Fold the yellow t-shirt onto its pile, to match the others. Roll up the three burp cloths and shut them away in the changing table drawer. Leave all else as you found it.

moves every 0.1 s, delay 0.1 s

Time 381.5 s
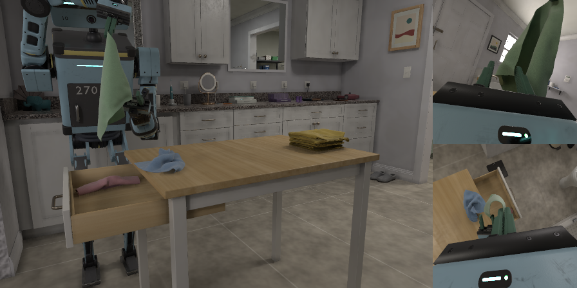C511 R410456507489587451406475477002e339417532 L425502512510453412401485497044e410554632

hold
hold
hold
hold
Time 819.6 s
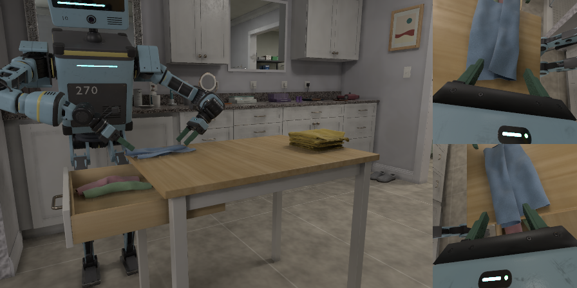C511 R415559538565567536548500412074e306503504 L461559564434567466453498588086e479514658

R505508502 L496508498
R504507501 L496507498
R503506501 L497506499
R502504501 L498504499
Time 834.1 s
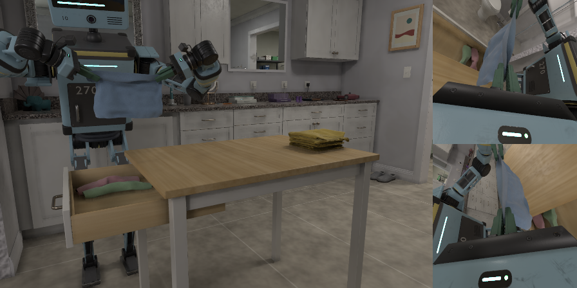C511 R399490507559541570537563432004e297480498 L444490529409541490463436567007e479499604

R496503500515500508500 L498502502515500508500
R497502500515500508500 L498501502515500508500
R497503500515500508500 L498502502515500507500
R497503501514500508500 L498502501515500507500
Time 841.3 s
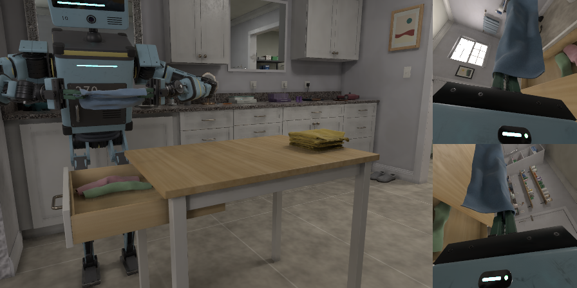C511 R381504518599510496509402482004e251484514 L425505541450513414490597521006e488495657

R507503497516500509500 L509503498515500508500
R509503497517500509500 L510504498516500508500
R510504497517500509500 L511504497516500508500e505481494
R510504497516500509500 L512503497516499508500e503488495
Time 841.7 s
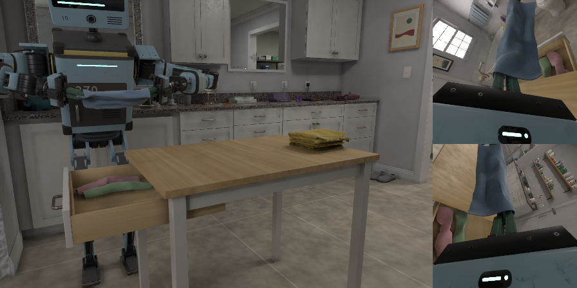C511 R385506517597524500522412459004e258471508 L429507540447526419478588542006e490485654

R511504496515500509500 L512503497516499509500e501495496
R511504496515500509500 L512504497516500509500e501498495
R511504496516501509500 L513505497516500508500
R512505497516501509500 L513505498517500508500
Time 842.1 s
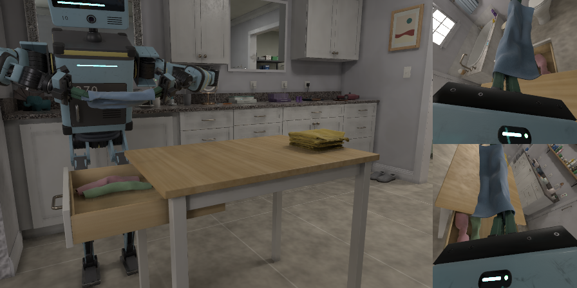C511 R390508515593536507533428439004e268458504 L434508538444538427467571562006e491484651

R512504498515500508500 L513504498516500508500
R512504498516500508500 L513504498516500508500
R512504498516500509500 L513505498516500508500
R511505499515500508500 L513505499515500508500
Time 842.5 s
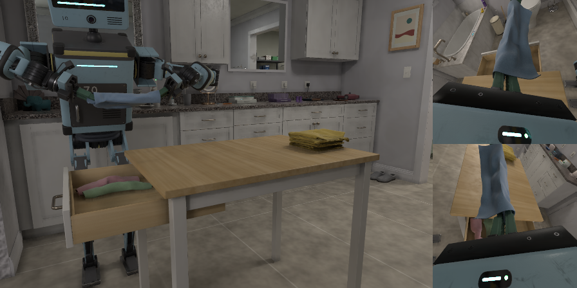C511 R395510514588546516541449425004e278451503 L440510537438547437460550577006e491484647

R510505500515499508500 L512505501515499508500
R510505501515499508500 L511504502515499507500
R510505501515500508500 L511505501515500507500
R510505501515500508500 L511506501515500507500
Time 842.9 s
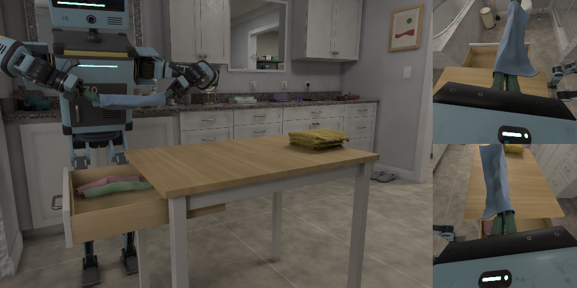C511 R400512515581551528546472416004e286450501 L444512538432552448455526585006e492484643

R511505501515500507500 L511506501515500508500
R511506502515500507500 L512506502515500508500
R511506503515500508500 L512506502515500507500
R511506502515500508500 L512506503515500507500
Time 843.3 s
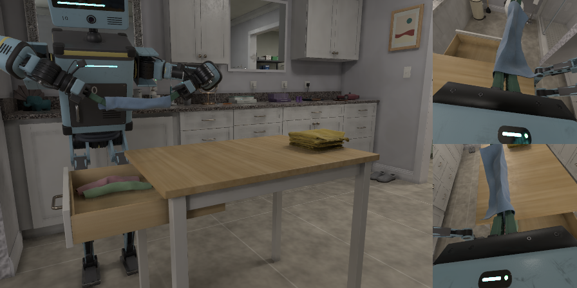C511 R405515515575553539548498412004e293454499 L449515539426553460453501588006e491485638

R511506503514500507500 L512507503514500507500e499498488
R511507503514500507500 L512508503514500507500
R511507503514500507500 L513507503515500507500
R511508504515500507500 L513508503515500507500
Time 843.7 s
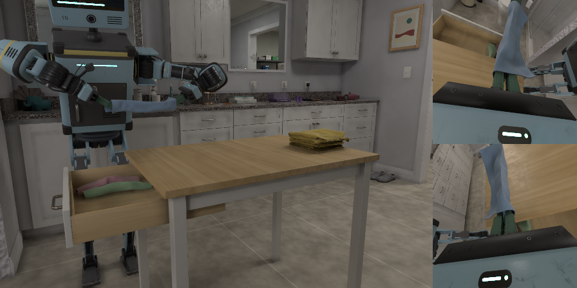C511 R410518517569552550546522414004e301460498 L454518540419552472454476586006e491485632

R511507503515500507500 L513507503514500507500
R511508503514500507500 L513507505514500507500
R511507504513500506500 L512507505513500506500
R507505502508500504500 L508504503508500504500
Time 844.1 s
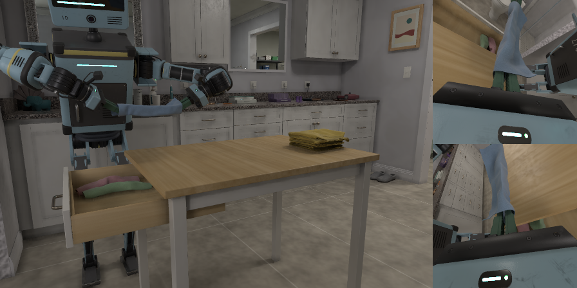C511 R415521519563548561543544421004e309468498 L460521542414547482458454578006e490487627

R501502500503500501500 L503502501503500501500
L500500501
hold
R499500500
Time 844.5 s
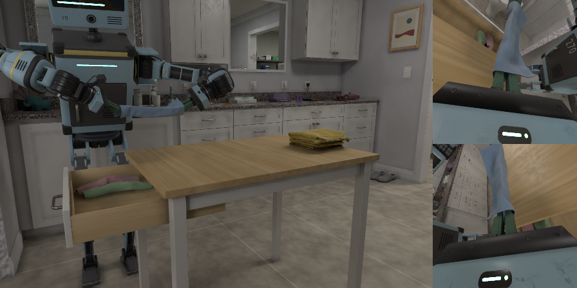C511 R416521519563547562542547422004e310470498 L460522542413547483459452577006e489487626

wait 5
R500500500 L501500500
R502503501499500499500e499507499 L503502501499500499500
R504505502497500498500e500511500 L506505503497500498500e502499505
R505507504497500498500e501510500 L506506504496500498500
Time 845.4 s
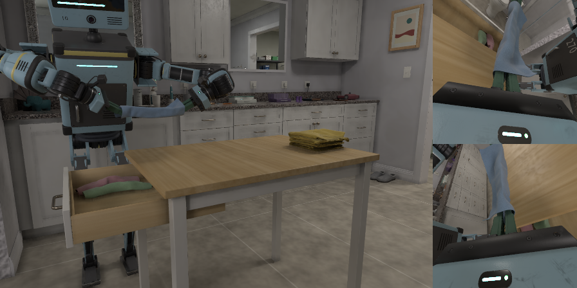C511 R417523519563548561542545421004e310472498 L461523543414548482458453578006e490488627

R505505503496500497500e501507501 L506505503496500498500
R505508503496499498500e501509500 L506509504497500498500
R505507503496500497500e501508500 L506507503496500498500
R505509503496500497500e501509501 L505509504496500498500
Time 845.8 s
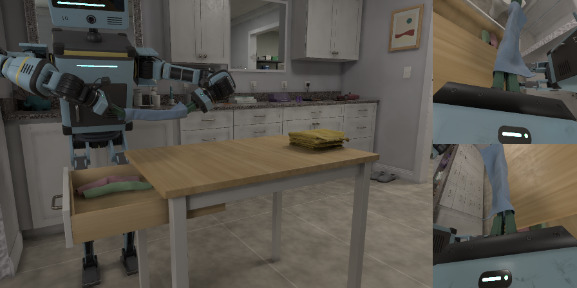C511 R419526521564549559544540419004e311476498 L464526544415549479457459580006e490488629

R505506502495500497500e501508501 L506507503495500497500
R505511504495500498500e501510501 L505511504495500497500
R505510504495500497500e501510501 L505510504495500497500
R505509503494500496500e500508501 L506509504495500497500
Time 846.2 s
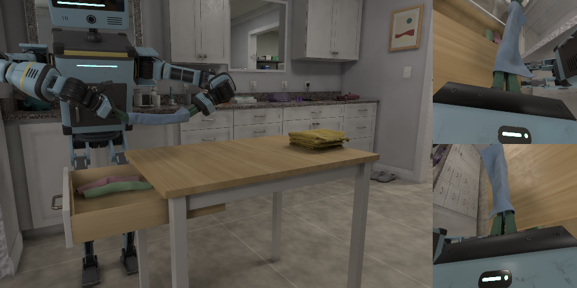C511 R422529522566550555546531417004e312479499 L466530546417551475455467583006e490489632

R504512503494500497500e500509501 L505511504494500497500
R504513504493500497500e500512501 L505512503493500496500
R505513504492500496500e499513501 L506513504492500496500
R505514504492500495500e500510502 L506514504492500496500
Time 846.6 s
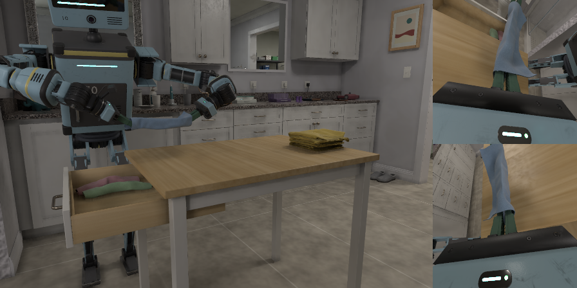C511 R424535524569552550547520414004e312484499 L468535547420552470454479586006e490490636

R505514504492500495500 L505514504492500495500
R504514503492500496500 L505514504492500495500
R503516504492500496500 L504516505492500496500
R504515504491500495500 L504514505492500496500
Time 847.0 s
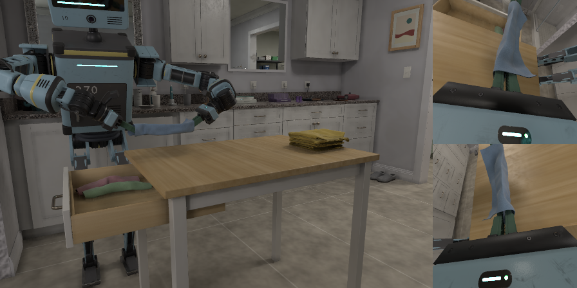C511 R426541526573553544548506413004e313487500 L470542549424553464453493588006e490492640

R503515504492500496500 L504515504492500496500
R502514502493501497500 L503514503493500496500
R502513501494501497500 L503513503494500497500
R502513502495500497500 L502513503495500497500
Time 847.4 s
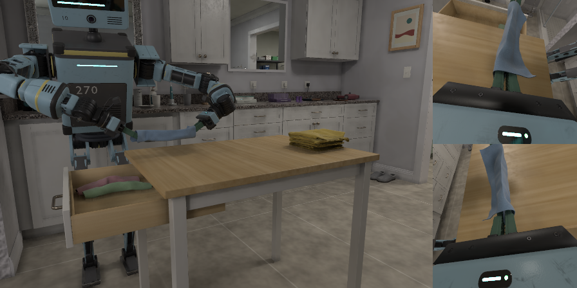C511 R427548527576553537548493412004e314489501 L471548551427553458453506588006e489494643

R502513503495500497500 L502513503495500497500
R501513503495500497500 L502512503495500497500
R501512503496500498500 L501512503496500498500
R501512502496500498500 L501512503497500498500
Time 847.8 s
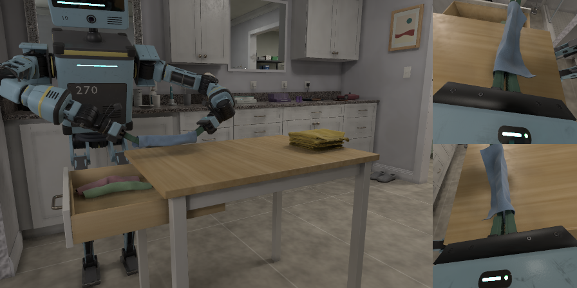C511 R428553528578552534547486413004e315492502 L472553552429553454453513588006e489496645

R501511501496500498500 L501512503497500498500
R500511502 L500510502497500499500
R499509502498500499500 L500509502498500499500
R499508502498500499500 L500508501498500499500
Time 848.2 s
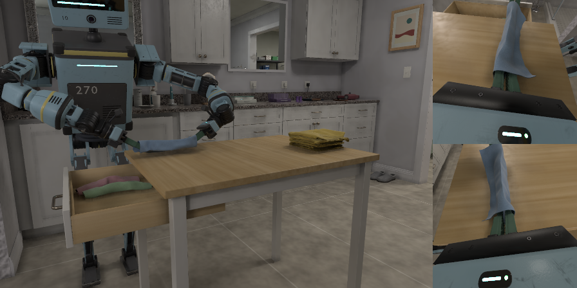C511 R428558529579552532547481414004e316495503 L472558553430553452454517587006e488498646

R499507502 L499507502
R499506501499500500500 L499506502499500499500
R499505501 L499505501
R499504501499500499500 L499504501
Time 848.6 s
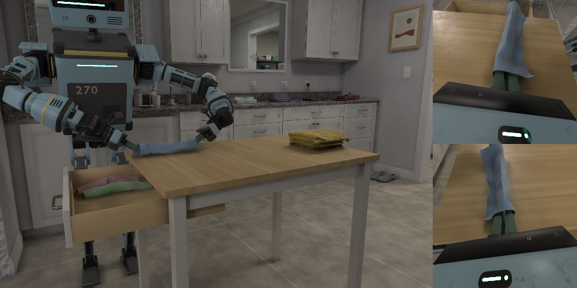C511 R428561530579552531547479414004e316496504 L472561553430553452454519587006e488499646

R499504501 L500504502
hold
L500502501
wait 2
L500502501500500500505
